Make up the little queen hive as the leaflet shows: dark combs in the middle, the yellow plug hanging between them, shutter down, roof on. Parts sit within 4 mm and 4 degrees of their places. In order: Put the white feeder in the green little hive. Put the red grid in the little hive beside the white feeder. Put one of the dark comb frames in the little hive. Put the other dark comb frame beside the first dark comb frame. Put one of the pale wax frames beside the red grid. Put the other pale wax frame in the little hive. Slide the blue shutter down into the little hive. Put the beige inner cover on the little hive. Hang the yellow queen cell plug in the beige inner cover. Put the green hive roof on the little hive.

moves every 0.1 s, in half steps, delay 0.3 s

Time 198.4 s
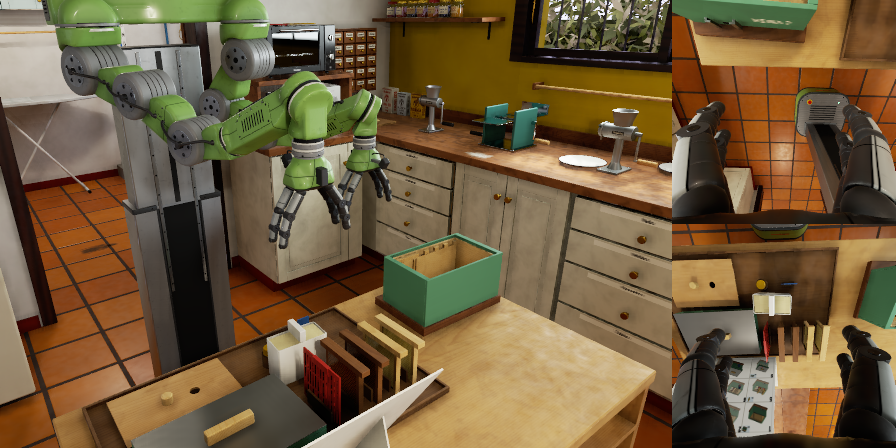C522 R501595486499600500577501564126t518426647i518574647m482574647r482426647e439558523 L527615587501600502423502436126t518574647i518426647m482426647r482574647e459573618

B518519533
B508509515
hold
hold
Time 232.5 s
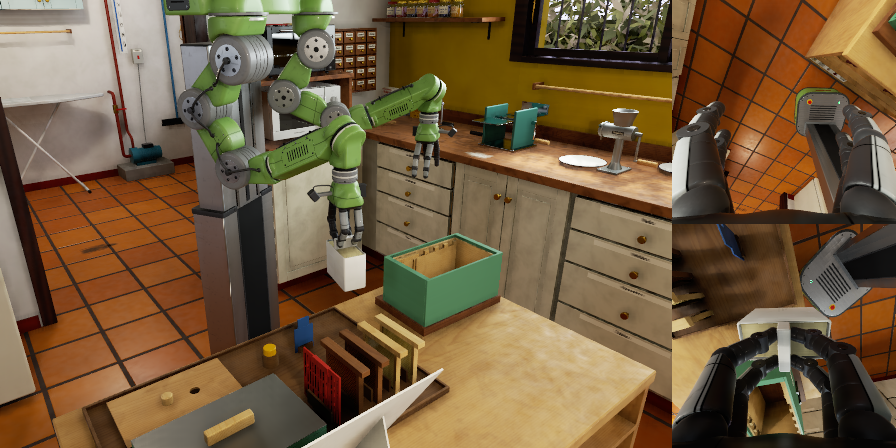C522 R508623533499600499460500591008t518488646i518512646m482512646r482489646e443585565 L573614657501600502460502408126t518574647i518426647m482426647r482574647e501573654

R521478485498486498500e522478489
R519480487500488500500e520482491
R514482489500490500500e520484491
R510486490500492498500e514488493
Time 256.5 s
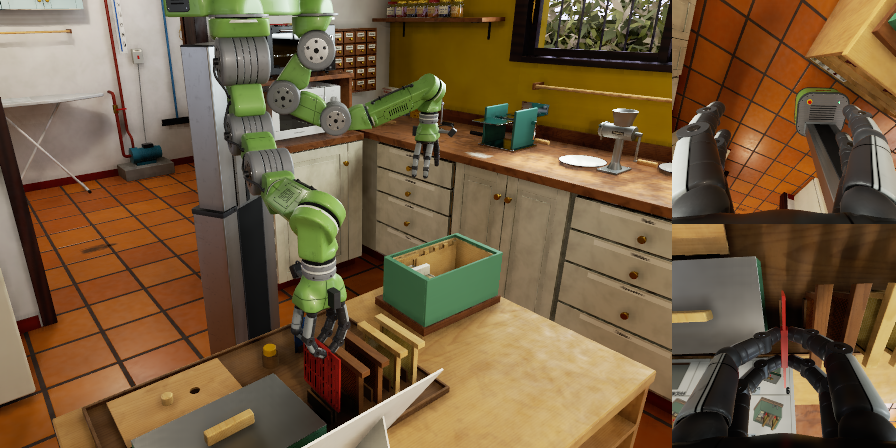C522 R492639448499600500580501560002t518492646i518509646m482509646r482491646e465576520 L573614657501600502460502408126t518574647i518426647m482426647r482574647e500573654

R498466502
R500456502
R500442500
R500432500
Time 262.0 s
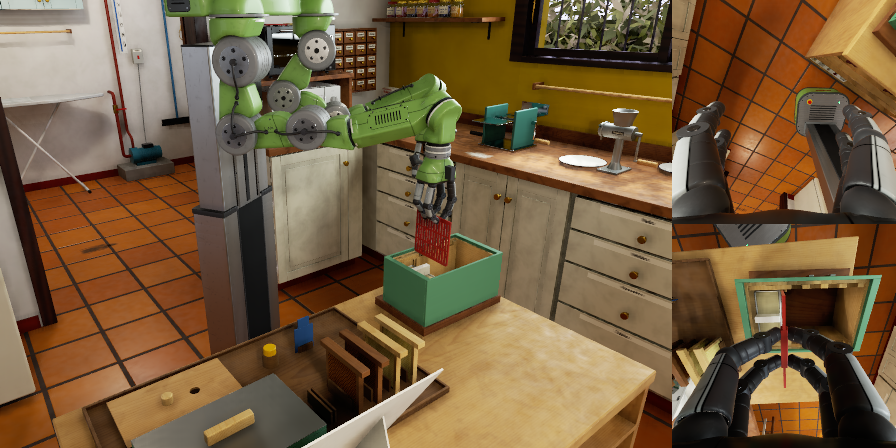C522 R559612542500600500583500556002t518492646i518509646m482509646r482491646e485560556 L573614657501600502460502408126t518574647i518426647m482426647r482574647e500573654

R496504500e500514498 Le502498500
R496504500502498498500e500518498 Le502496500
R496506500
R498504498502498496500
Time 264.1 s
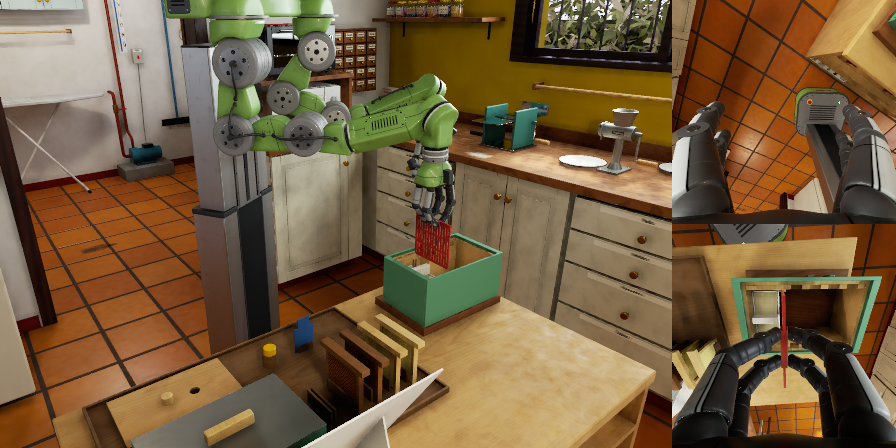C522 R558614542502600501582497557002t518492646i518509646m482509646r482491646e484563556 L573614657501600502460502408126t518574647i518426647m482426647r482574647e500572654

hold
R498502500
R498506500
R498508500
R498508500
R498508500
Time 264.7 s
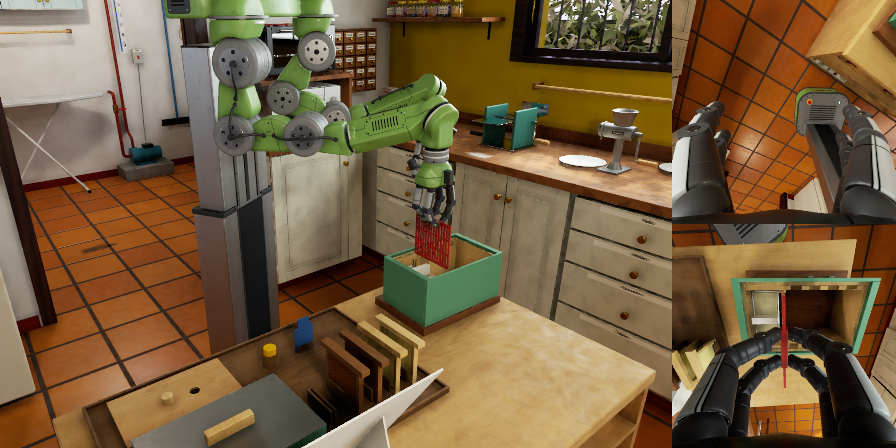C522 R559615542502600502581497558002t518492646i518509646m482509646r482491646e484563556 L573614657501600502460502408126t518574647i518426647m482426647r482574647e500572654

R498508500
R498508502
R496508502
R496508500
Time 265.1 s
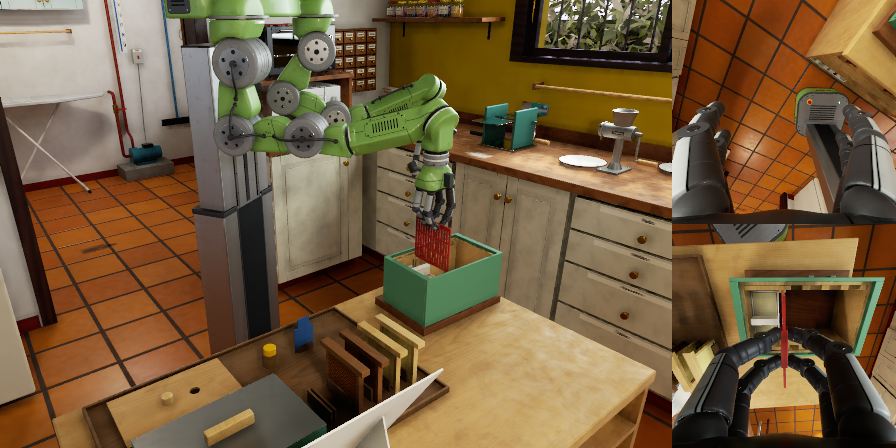C522 R559617542502600502581497558002t518492646i518509646m482509646r482491646e484564556 L573614657501600502460502408126t518574647i518426647m482426647r482574647e500572654

R496508498
R498508498
R498508500
R498508500
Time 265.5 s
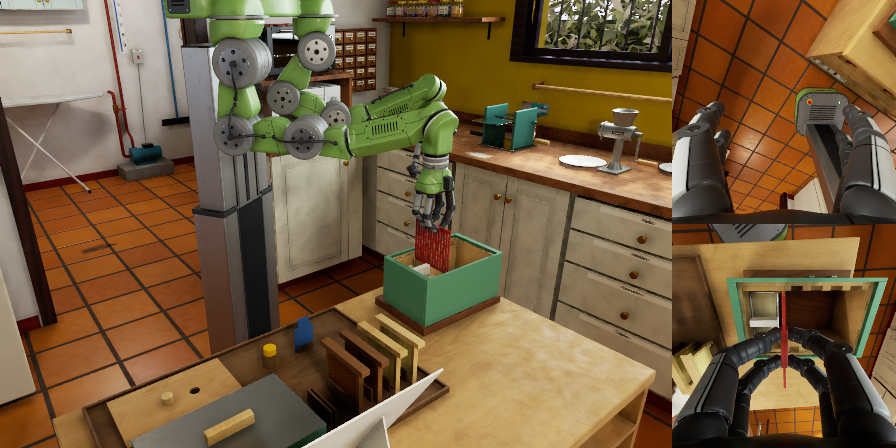C522 R559619542502600502581497558002t518492646i518509646m482509646r482491646e484565556 L573614657501600502460502408126t518574647i518426647m482426647r482574647e500572654

R496508500
R498508500
R498508500
R498508500
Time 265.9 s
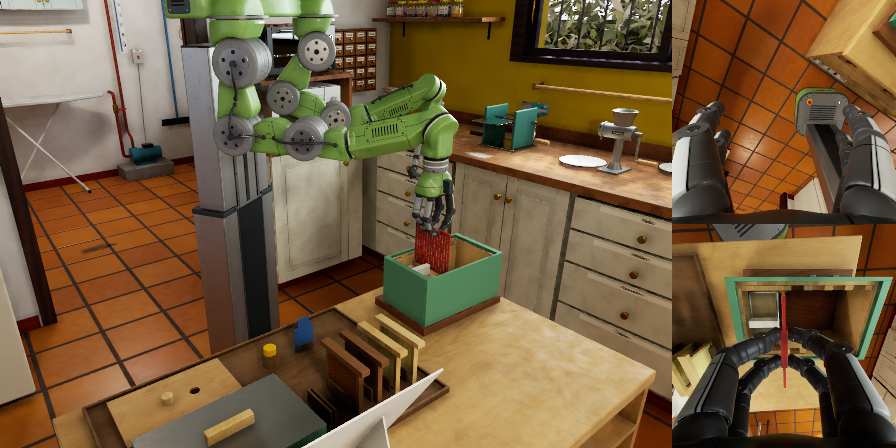C522 R559621542502600502581497558002t518492646i518509646m482509646r482491646e484566556 L573614657501600502460502408126t518574647i518426647m482426647r482574647e500572654

R498508500
R498506502
R498506502
R496506500
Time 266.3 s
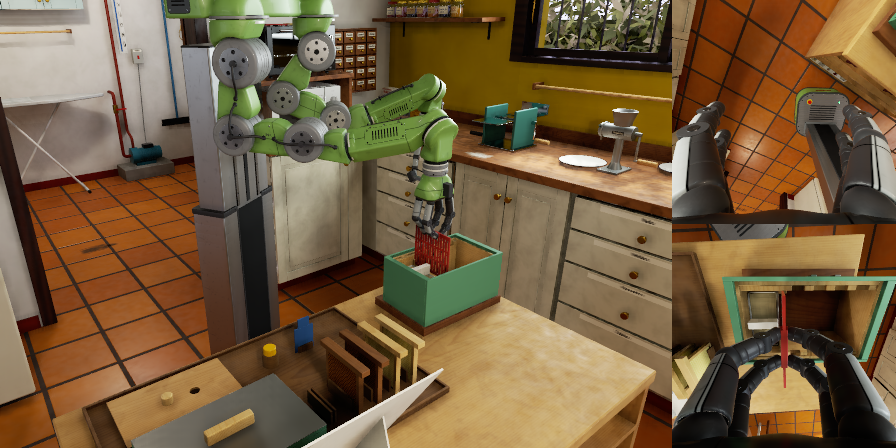C522 R559623542502600502581497558002t518492646i518509646m482509646r482491646e484567556 L573614657501600502460502408126t518574647i518426647m482426647r482574647e500572654

R496506498
hold
R498502500
hold
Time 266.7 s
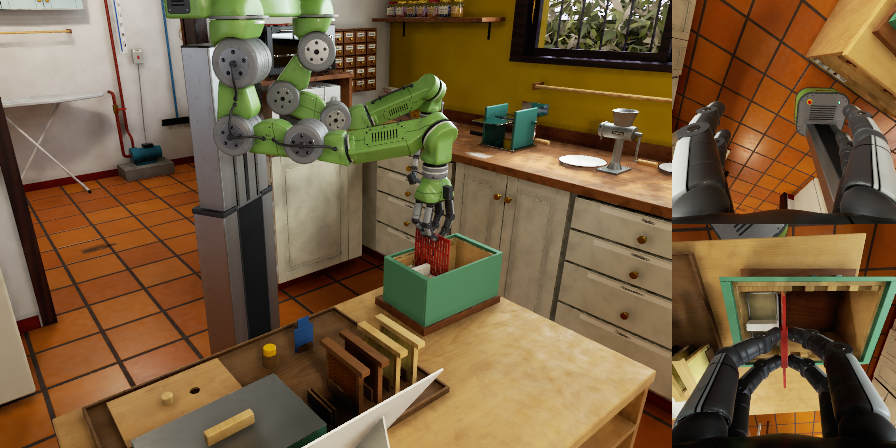C522 R559624542502600502581497558002t518492646i518509646m482509646r482491646e483568556 L573614657501600502460502408126t518574647i518426647m482426647r482574647e500572654

hold
hold
hold
R498500500
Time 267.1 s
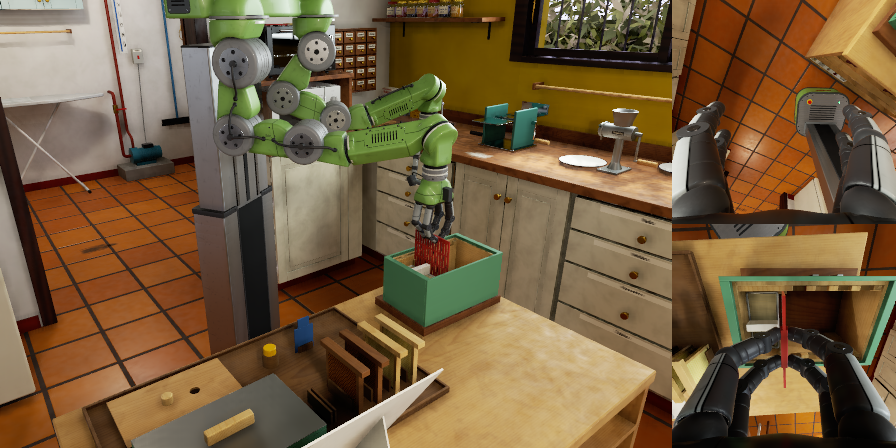C522 R559625542502600502581497558002t518492646i518509646m482509646r482491646e483568556 L573614657501600502460502408126t518574647i518426647m482426647r482574647e500572654

R498502500t500518491i500472483m500472483r500525486
R498504500
R498506500
R498508500
R498510500
R498510500
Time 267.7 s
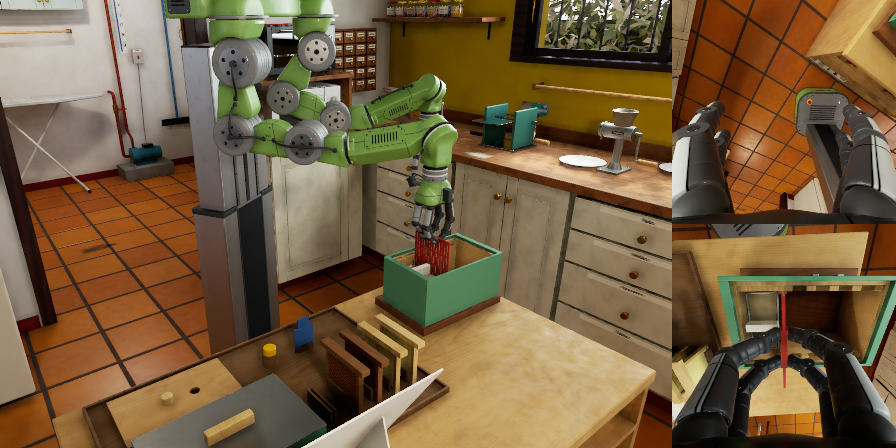C522 R559626542502600502581497558002t518491646i518509646m482509646r482491646e484568556 L573614657501600502460502408126t518574647i518426647m482426647r482574647e500572654

R496510500
R496510500
R496512500
R498510500
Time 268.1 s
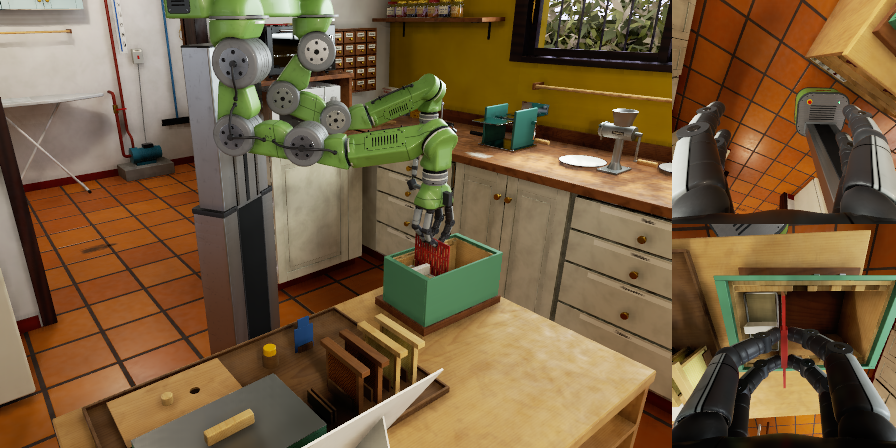C522 R559628542502600502581497558002t518491646i518509646m482509646r482491646e483569556 L573614657501600502460502408126t518574647i518426647m482426647r482574647e500572654

R498510500
R498508500
R498510500
R498508500
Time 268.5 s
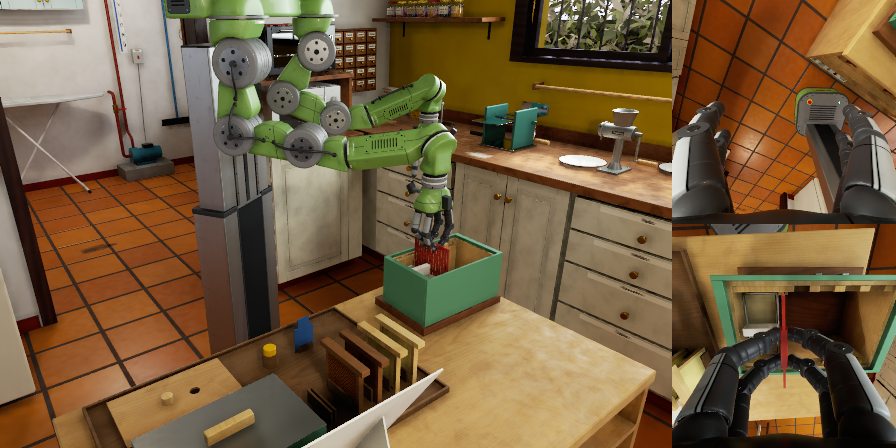C522 R559631542502600502581497558002t518491646i518509646m482509646r482491646e483570556 L573614657501600502460502408126t518574647i518426647m482426647r482574647e500572654

R498510500
R496510500
R496512500
R498512500
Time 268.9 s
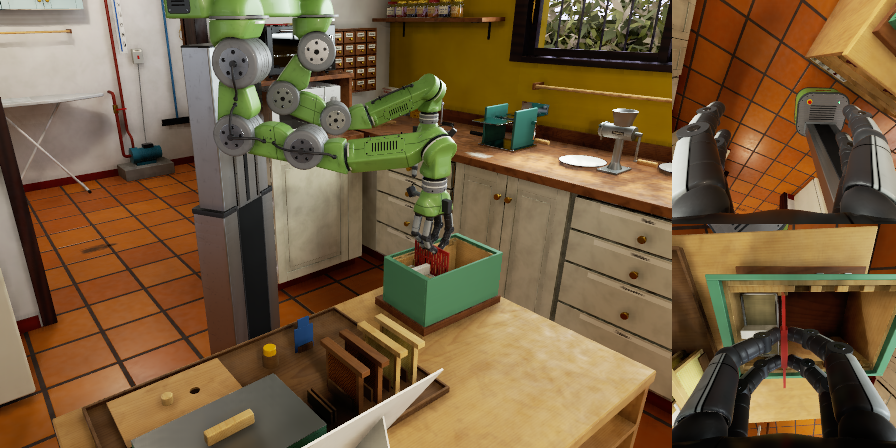C522 R559633542502600502581497558002t518491646i518509646m482509646r482491646e483571556 L573614657501600502460502408126t518574647i518426647m482426647r482574647e500572654

R498510498
R498508498
R498510500
R498510500
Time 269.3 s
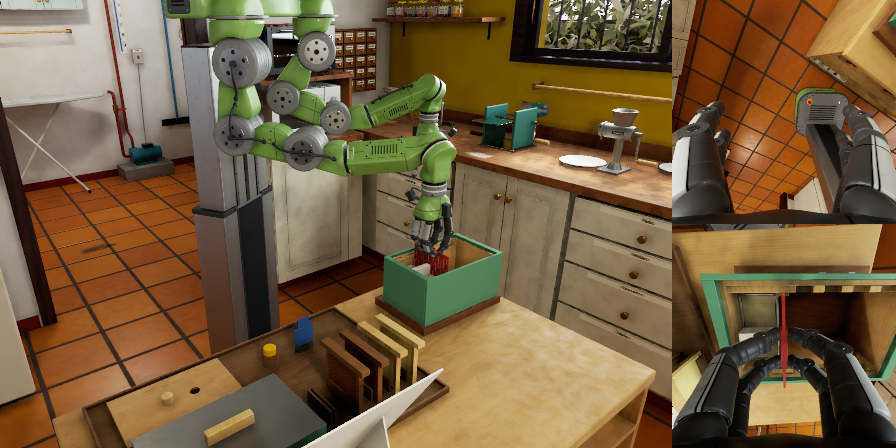C522 R559635542502600502581497558002t518491646i518509646m482509646r482491646e483572556 L573614657501600502460502408126t518574647i518426647m482426647r482574647e500572654

R498510500
R498510500500500498500
R498510500
R498510500
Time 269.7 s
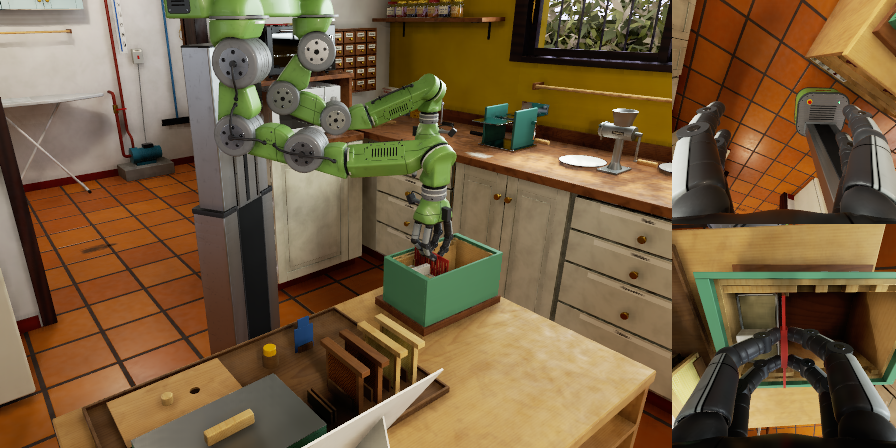C522 R559638542502600502581497558002t518491646i518509646m482509646r482491646e483573556 L573614657501600502460502408126t518574647i518426647m482426647r482574647e500572654

R498510500
R496510502
R496508502
R496510502
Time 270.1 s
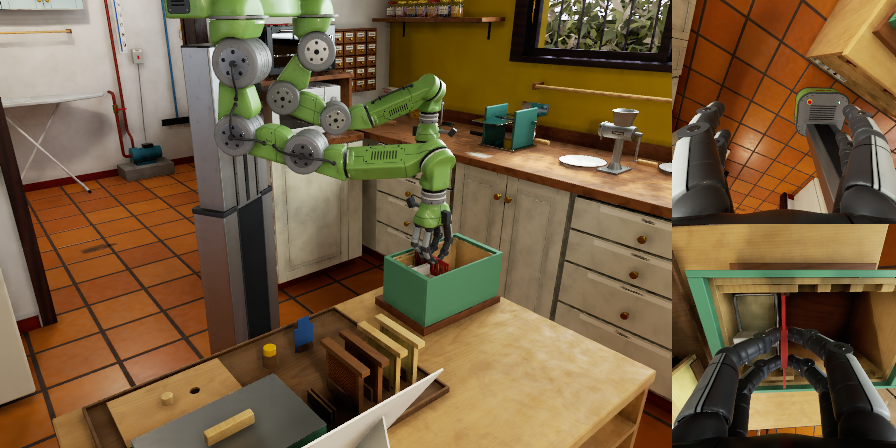C522 R559640542503600502581497558002t518491646i518509646m482509646r482491646e483574556 L573614657501600502460502408126t518574647i518426647m482426647r482574647e500572654

R498512500
R498512500
R498510498
R498508498
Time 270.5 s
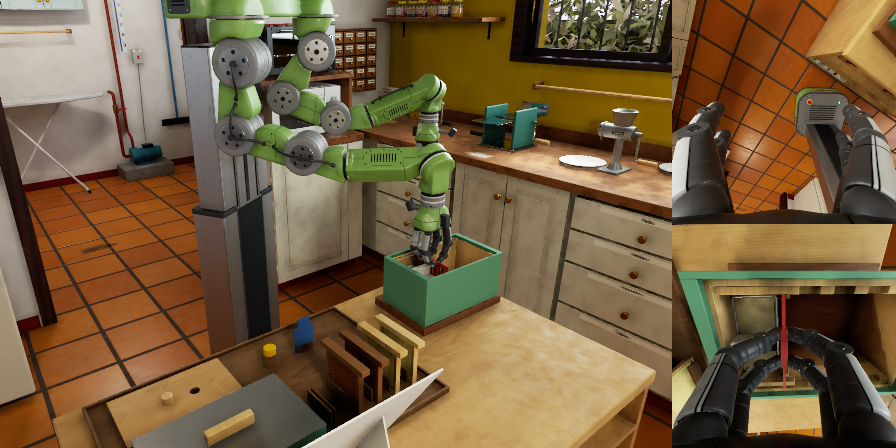C522 R559643542503600502581496558002t518491646i518509646m482509646r482491646e483575556 L573614657501600502460502408126t518574647i518426647m482426647r482574647e500572654

R498506498
R498504500
hold
R498498500
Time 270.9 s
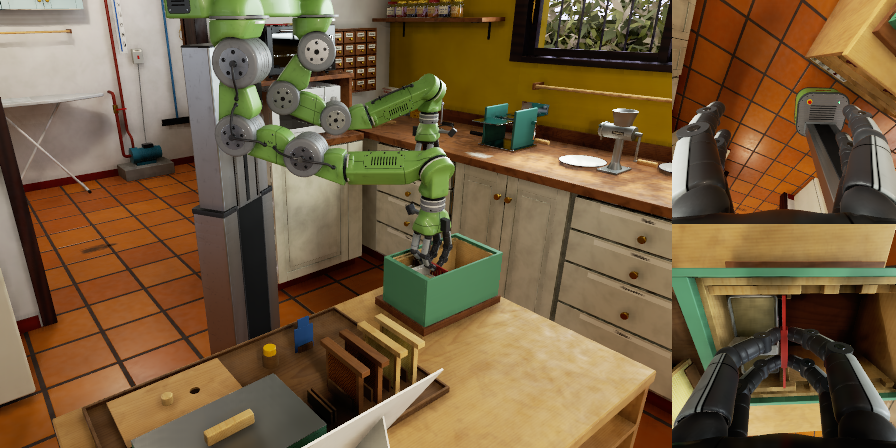C522 R559644542503600502582496558002t518492646i518509646m482509646r482491646e483576556 L573614657501600502460502408126t518574647i518426647m482426647r482574647e500572654

hold
hold
hold
hold
hold
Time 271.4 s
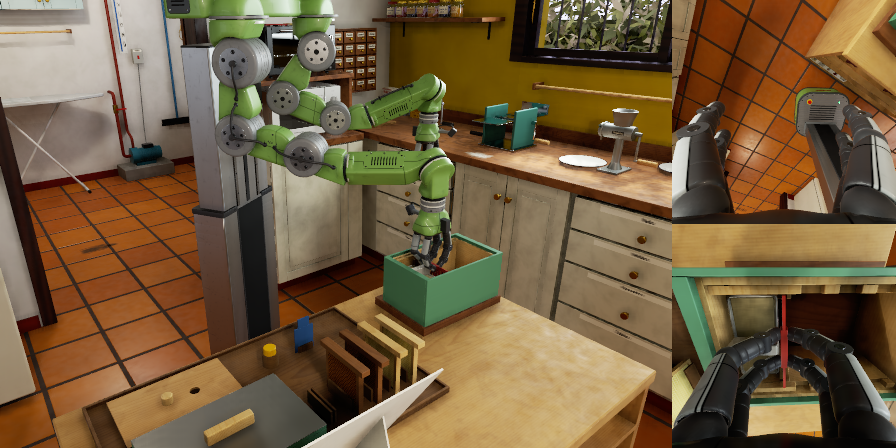C522 R559644542503600502581496558002t518491646i518509646m482509646r482491646e483576556 L573614657501600502460502408126t518574647i518426647m482426647r482574647e500572654

Rt500517491i500474485m500475486r500523488
R496500500t500508497i500488495m500488495r500511496
Rt500499500i500500501m500500501r500500501
Rt500499500i500501500m500501500r500499500
Rt500498499i500501499m500501499r500499499
Ri500501499m500501499r500498499
R498500500t500496500i500503500m500503500r500497500
Rt500495501i500505500m500505500r500495500
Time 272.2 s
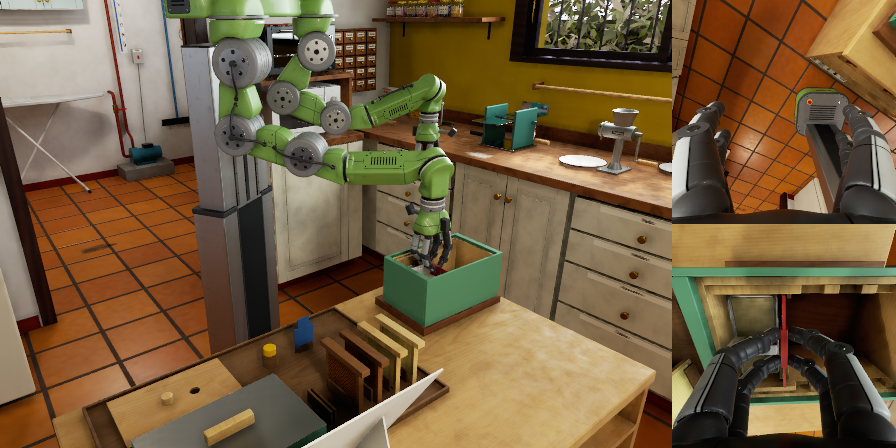C522 R559644542503600502581496558006t518489646i518512647m482511646r482489646e483576556 L573614657501600502460502408126t518574647i518426647m482426647r482574647e500572654

hold
Ri500502500
hold
hold
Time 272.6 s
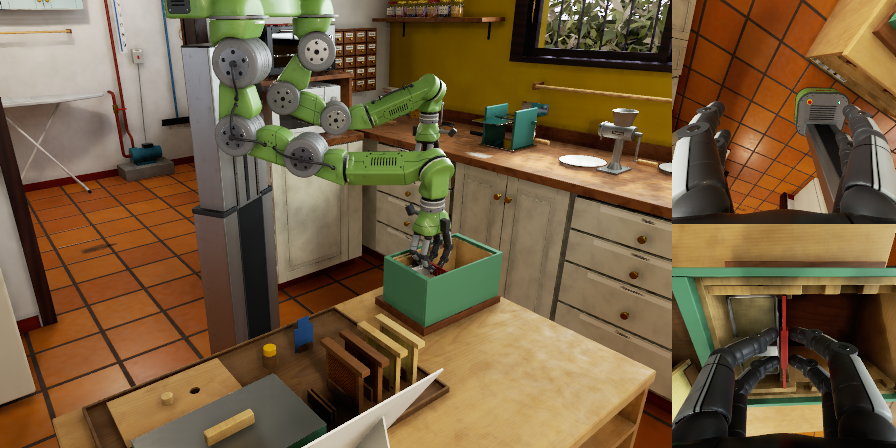C522 R559645542503600502581496558014t518485646i518515646m482514646r482485646e483576556 L573614657501600502460502408126t518574647i518426647m482426647r482574647e500572654

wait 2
R498486500t500496500i500504500m500504500r500496500
R498474500t500495500i500505500m500505500
R498458500
R496450500
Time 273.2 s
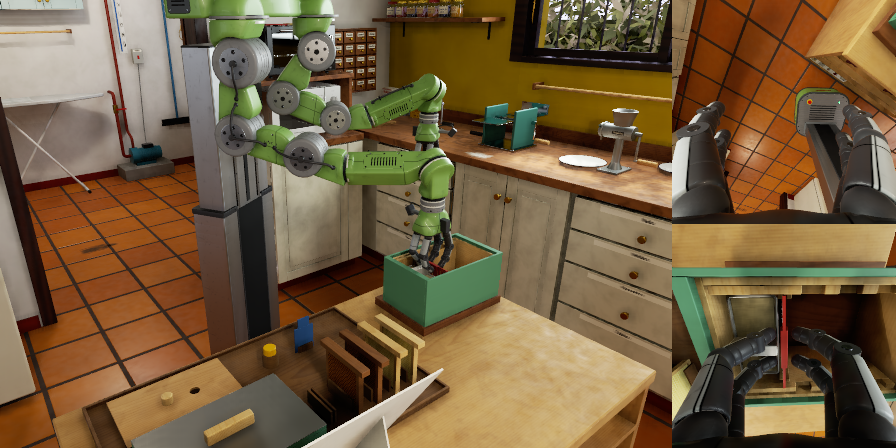C522 R559644542503600502581496558018t518483647i518517646m482517646r482483646e483576556 L573614657501600502460502408126t518574647i518426647m482426647r482574647e500572654

R490448490
R481456475
R468472455500500502500
R456490438
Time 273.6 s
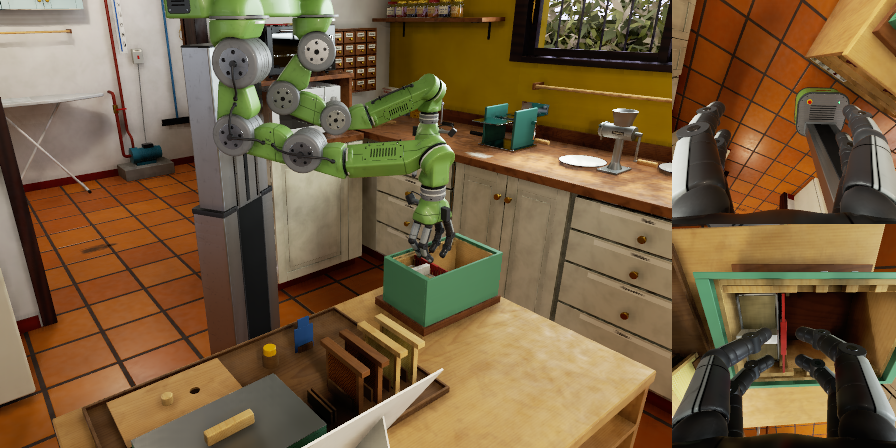C522 R558634541503600502581496558026t518479647i518521646m482521646r482480646e482572556 L573614657501600502460502408126t518574647i518426647m482426647r482574647e500572654

R453500432
R453502430
R453500426498498502500
R453502426
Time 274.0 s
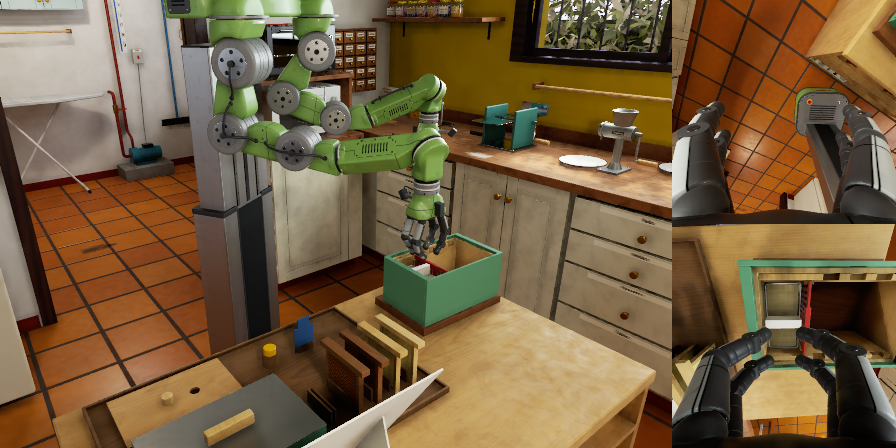C522 R549631528503600503581496558026t518479647i518521646m482521646r482480646e477572553 L573614657501600502460502408126t518574647i518426647m482426647r482574647e500572654

R455502430
R455500432
R453498430498500502500
R453500428
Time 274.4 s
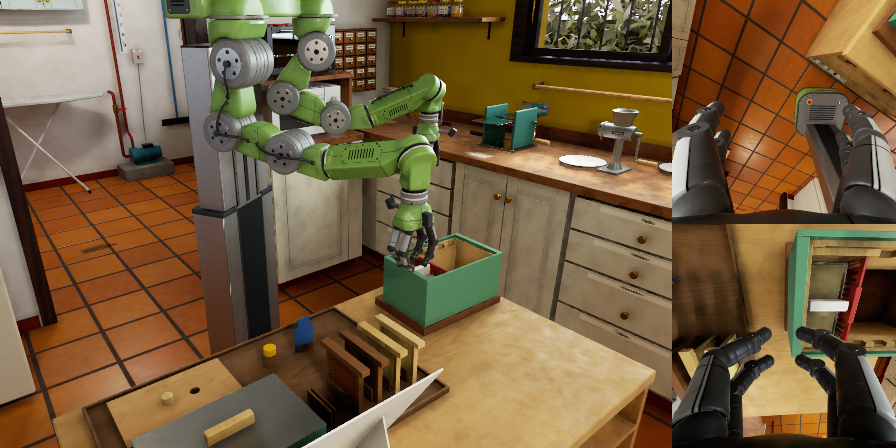C522 R541632515502600502581497559026t518479647i518521646m482521646r482480646e473573550 L573614657501600502460502408126t518574647i518426647m482426647r482574647e500572654

R453500430
R453500430
R453502430498500502500
R455504430
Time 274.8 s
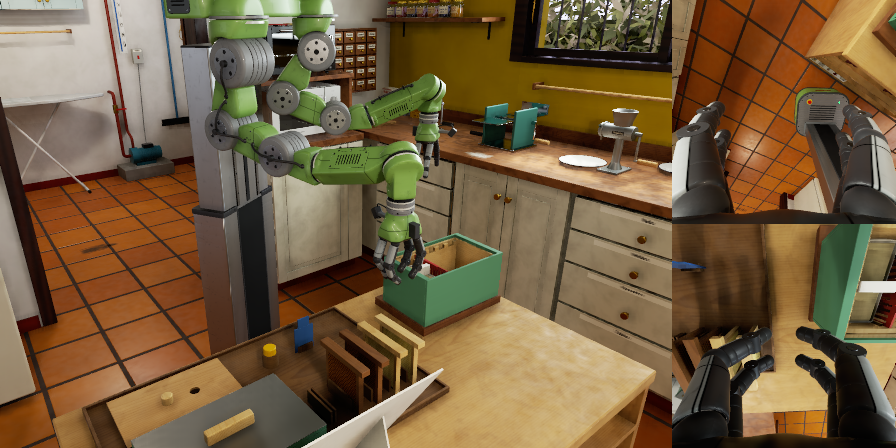C522 R532632501501600502581498559026t518479647i518521646m482521646r482480646e470573546 L573614657501600502460502408126t518574647i518426647m482426647r482574647e500572654

R455502430
R455502432
R455500430498498502500
R453502430
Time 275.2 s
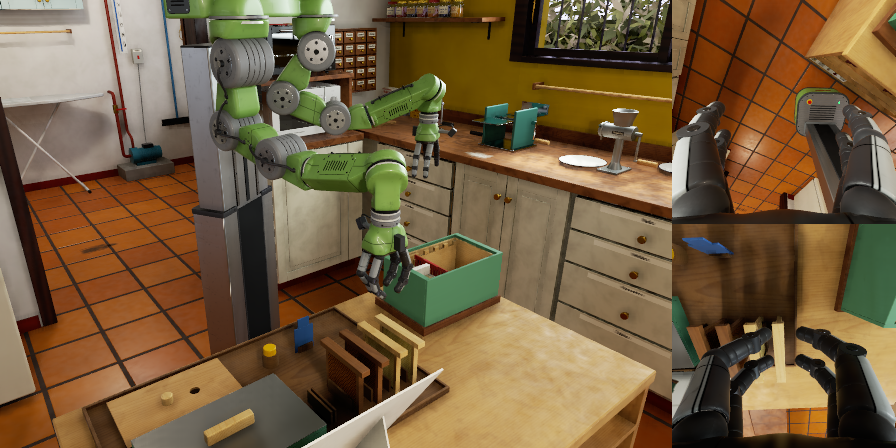C522 R522633487500600502581499559026t518479647i518521646m482521646r482480646e469574541 L573614657501600502460502408126t518574647i518426647m482426647r482574647e500572654

R453504432
R454512434496500500500
R458524438
R462536443
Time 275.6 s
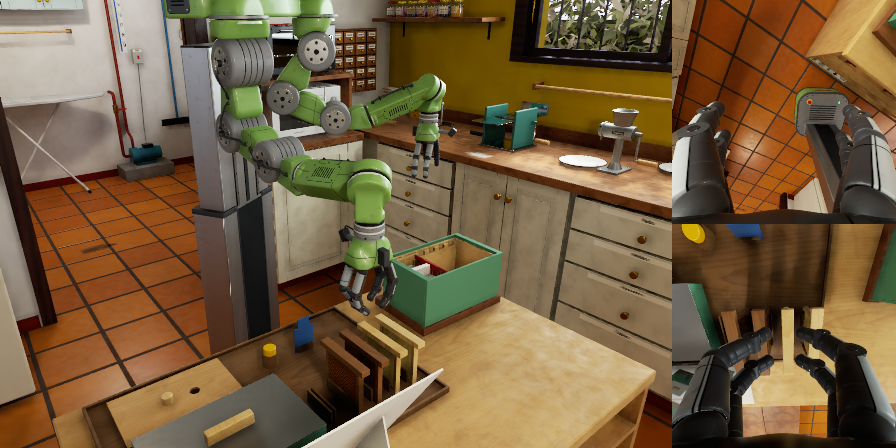C522 R513633472500600501580499560026t518479647i518521646m482521646r482480646e469573534 L573614657501600502460502408126t518574647i518426647m482426647r482574647e500572654

R470538453
R475532463
R481524473
R485518481
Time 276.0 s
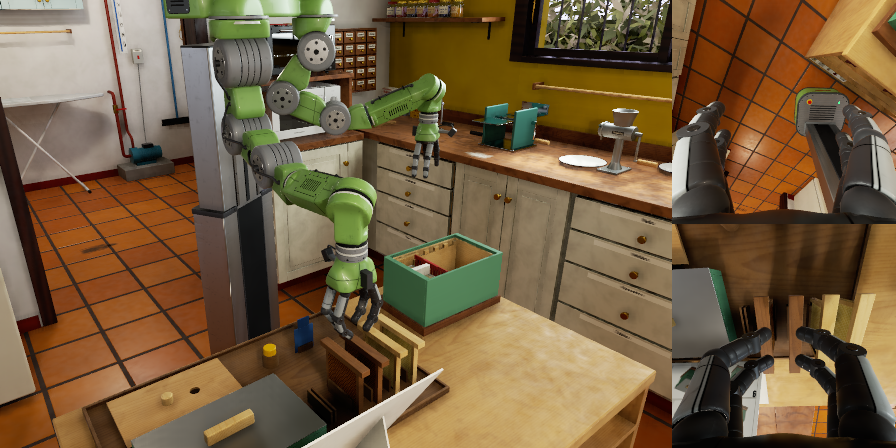C522 R505640460500600501580500560026t518479647i518521646m482521646r482480646e468575527 L573614657501600502460502408126t518574647i518426647m482426647r482574647e500572654

R490510492
hold
hold
hold
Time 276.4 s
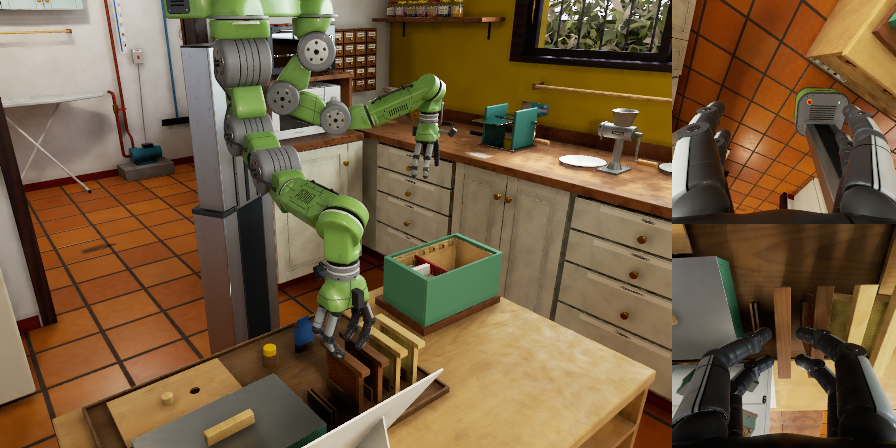C522 R502644456500600500580500560026t518479647i518521646m482521646r482480646e468576524 L573614657501600502460502408126t518574647i518426647m482426647r482574647e500572654

hold
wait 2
R500498504
hold
hold
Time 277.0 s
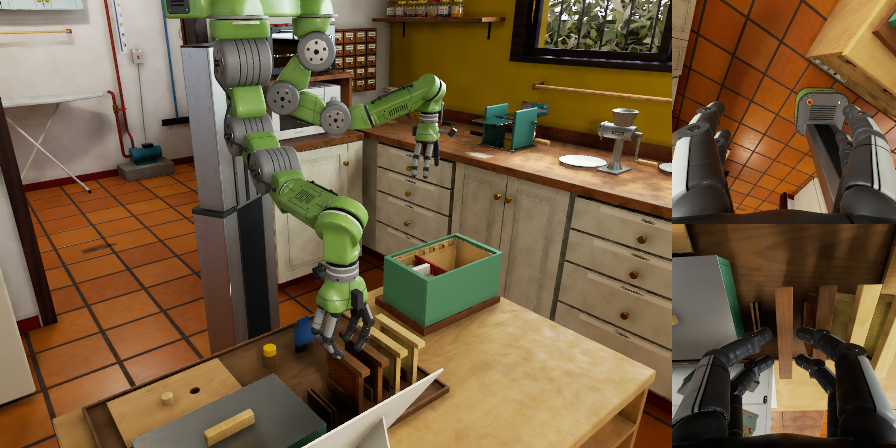C522 R502644456500600500580500560026t518479647i518521646m482521646r482480646e468576525 L573614657501600502460502408126t518574647i518426647m482426647r482574647e500572654

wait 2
R500502500
R500504500
R500506502
R500508502
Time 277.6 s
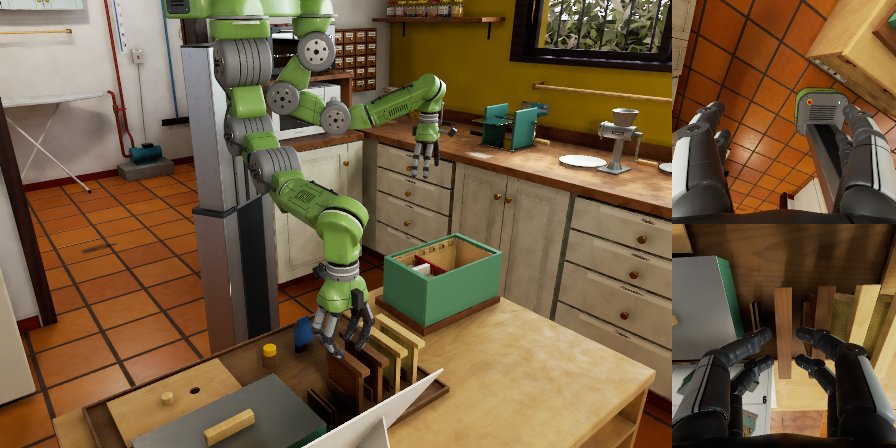C522 R502644456500600500580500560026t518479647i518521646m482521646r482480646e468576525 L573614657501600502460502408126t518574647i518426647m482426647r482574647e500572654

R498512502
R498512502
R498512502
R500510502500500500500
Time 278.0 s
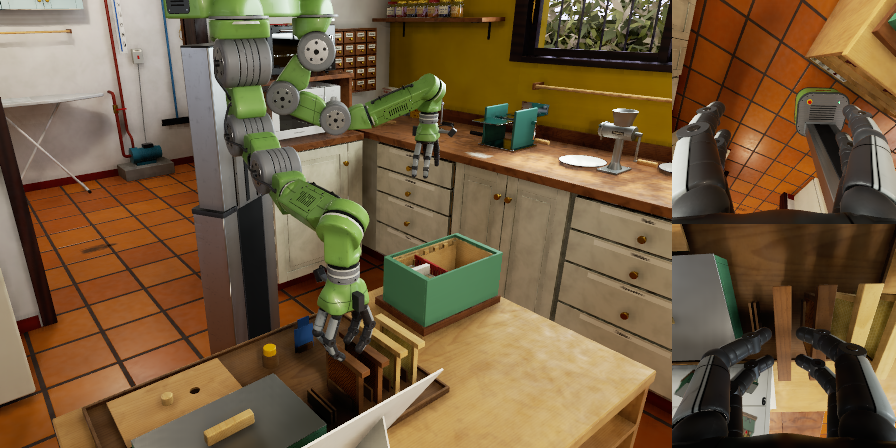C522 R503646456500600500580500560026t518479647i518521646m482521646r482480646e468577524 L573614657501600502460502408126t518574647i518426647m482426647r482574647e500572654

R500508502
R500506502
R500504502
hold
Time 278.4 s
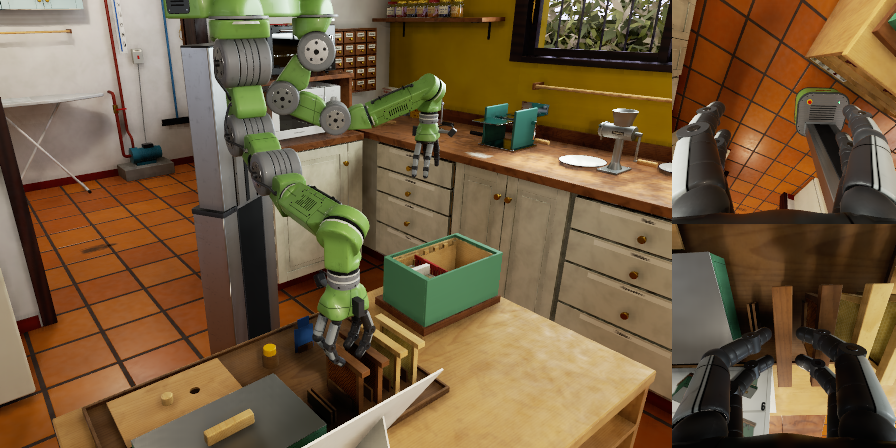C522 R503649456500600500580500560026t518479647i518521646m482521646r482480646e468578524 L573614657501600502460502408126t518574647i518426647m482426647r482574647e500572654

hold
hold
Rt500505500i500496500m500496500r500504500
hold
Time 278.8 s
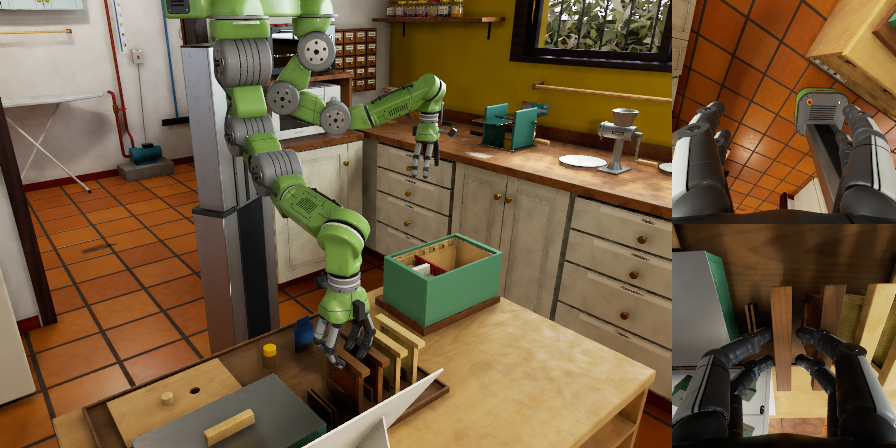C522 R503650456500600500580500560026t518479647i518521646m482521646r482480646e468578524 L573614657501600502460502408126t518574647i518426647m482426647r482574647e500572654

Rt500505500i500496500m500496500r500504500
Rt500505500i500496500m500496500r500504500
Rt500500499i500499500m500501500r500504500
Rt500502499i500498500m500499500r500501500
Rt500506498i500492498m500492498r500506498
Rt500510497i500487495m500486495r500511496
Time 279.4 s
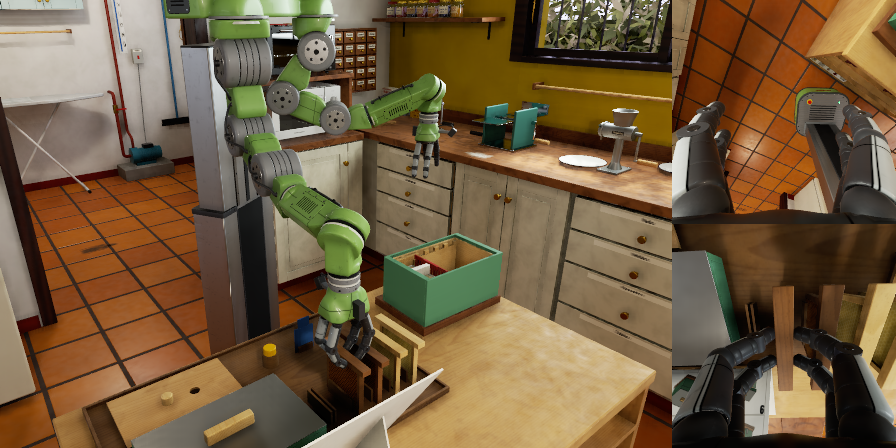C522 R503649456500600500580500560018t518484647i518518647m482518647r482484647e468578524 L573614657501600502460502408126t518574647i518426647m482426647r482574647e500572654

Rt500511496i500484494m500484494r500514494
hold
Rm500486494
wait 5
R498488500
R496478502
R496464502
R496454502e500490500
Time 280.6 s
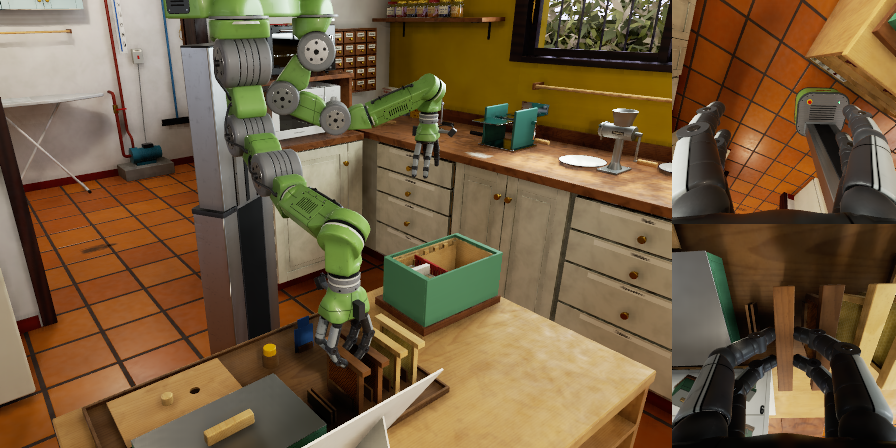C522 R503649456499600500580500560015t518485647i518516646m482516646r482485646e468578524 L573614657501600502460502408126t518574647i518426647m482426647r482574647e500572654

R498440500e500486498
R498432502
R500426502
R500426504
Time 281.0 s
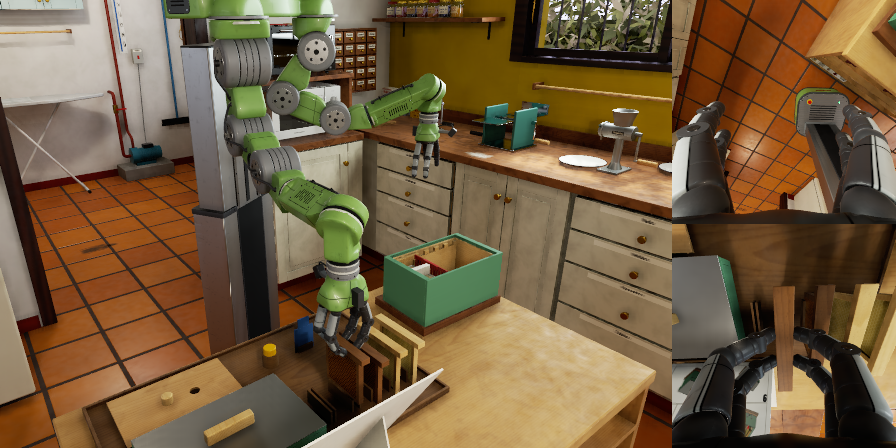C522 R502640456500600500580500560015t518485647i518516646m482516646r482485646e468576525 L573614657501600502460502408126t518574647i518426647m482426647r482574647e500572654

R500426502
R500426502
R500428504
R502434508
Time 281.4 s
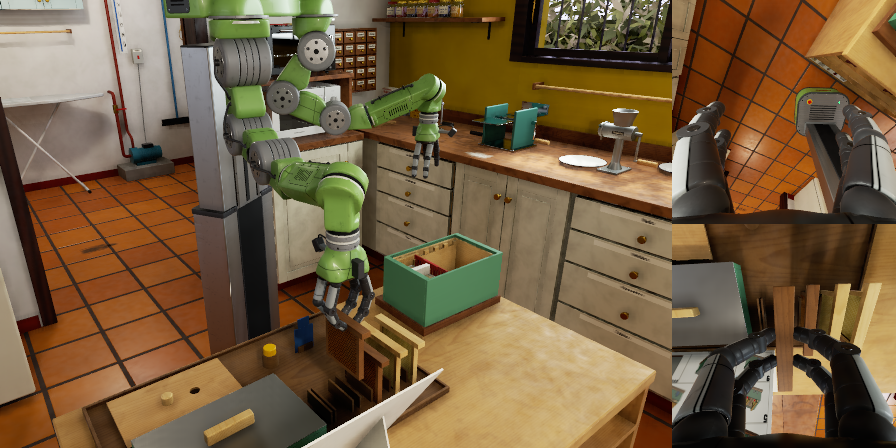C522 R503625456500600499580501560015t518485647i518516646m482516646r482485646e468570525 L573614657501600502460502408126t518574647i518426647m482426647r482574647e500572654

R511450520
R523466533
R532482547
R540492556
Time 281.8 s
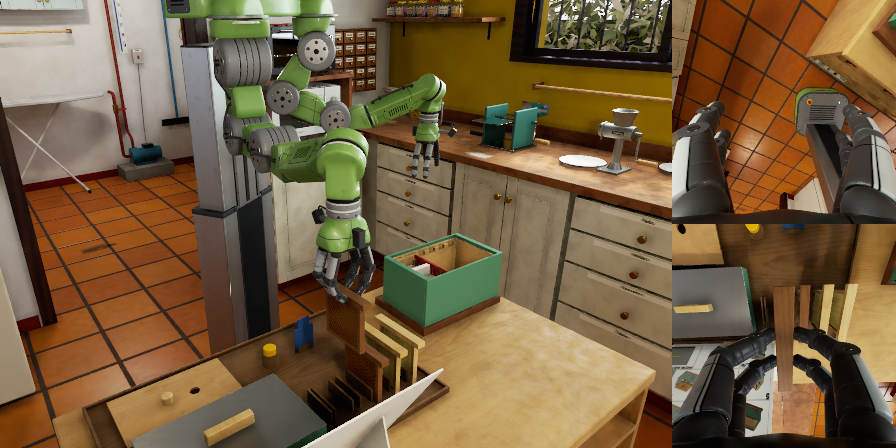C522 R504612457500600499580500560015t518485647i518516646m482516646r482485646e468563525 L573614657501600502460502408126t518574647i518426647m482426647r482574647e500572654

R542496560502502500500
R542496560
R542498560e509504526
R542498562e511514524 Le502500500
